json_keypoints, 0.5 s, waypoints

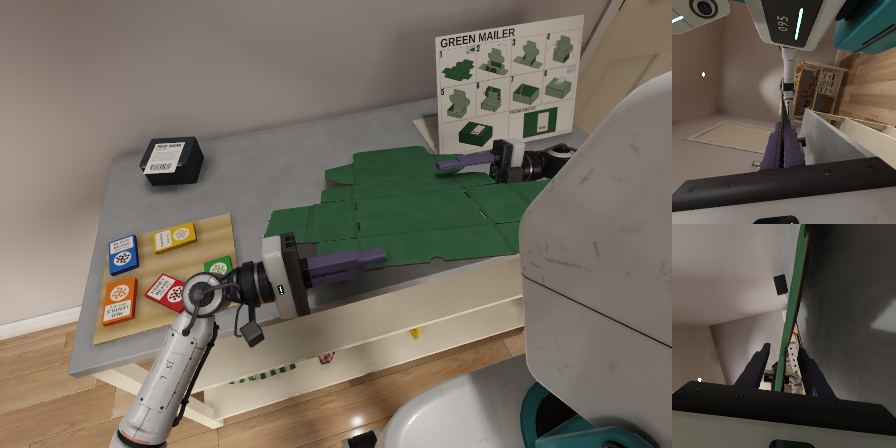R 550 -170 101, 18 98 -5, -37 2 -93, 50. L 348 66 186, -9 -100 3, -33 0 -95, 3. Base. Camera 98 195 624, 60 -16 -78, -29 -96 -3
{"right": {"points": [528.8, -288.2, 106.7, 563.0, -170.9, 133.4, 536.8, -169.5, 68.0]}, "left": {"points": [358.9, 185.4, 182.7, 344.7, 65.9, 175.2, 352.1, 65.8, 196.8]}, "base": [0.0, 0.0, 0.000]}

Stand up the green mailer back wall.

{"right": {"points": [528.7, -288.2, 106.7, 561.0, -170.8, 128.5, 538.6, -169.6, 72.8]}, "left": {"points": [358.9, 185.3, 182.5, 344.5, 65.8, 174.8, 352.3, 65.9, 197.8]}, "base": [0.1, -0.1, -0.001]}
